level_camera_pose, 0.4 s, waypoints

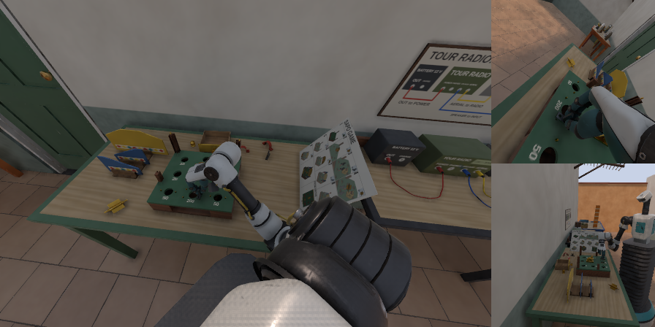R -160 546 348, -5 100 0, -99 -5 11, 1, tips 16 37 124, 24 54 125, 7 52 126, -10 43 56, -22 41 51. Base. Head -46 46. Camera 665, 3 74 67, 100 -3 0
R460636337495600500401495511001t500500500i500500500m500500500r500500500l500500500 B500500500 E500500

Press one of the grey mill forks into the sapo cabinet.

R460637338496600505400495503000t500517494i498493497m498489494l501499501
